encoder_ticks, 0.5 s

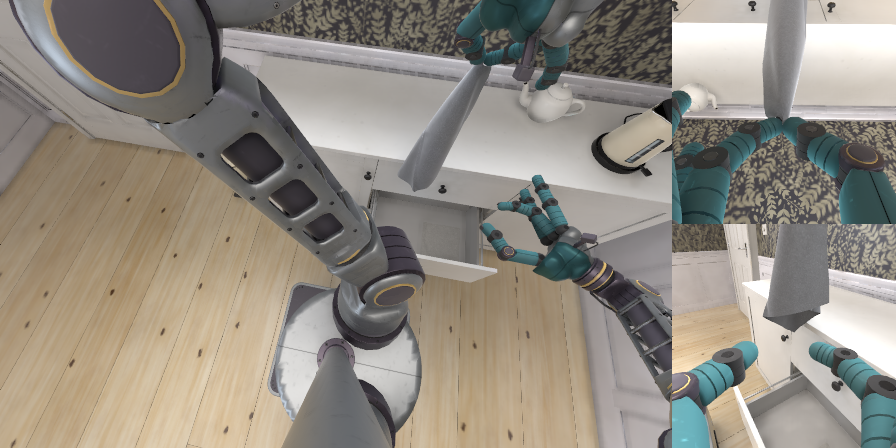R joints -21 81 17 70 39 81 -38, 374 459 998, -84 52 -14, 53 85 -1, 65, tips 0 -48 232, 37 163 207, 0 45 235, -37 163 207. L joints 22 -40 -5 118 -46 78 -26, 160 631 1357, 1 47 -88, -100 0 -1, 0, tips 0 13 232, 37 -124 232, 0 -14 236, -37 -124 232. Torso joints 61. Camera -38 60 1738, -7 36 -93, 98 19 0
1804,2965,2246,2839,2495,2972,1617,65,0,-48,232,37,163,207,0,45,235,-37,163,207,2293,1592,1991,3394,1523,2940,1751,0,0,13,232,37,-124,232,0,-14,236,-37,-124,232,61

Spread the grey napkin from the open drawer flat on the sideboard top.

1806,2989,2260,2845,2513,2960,1601,65,0,-48,232,37,164,207,0,45,235,-37,164,207,2292,1591,2005,3382,1507,2956,1757,0,0,0,227,37,-124,232,0,8,227,-37,-124,232,62
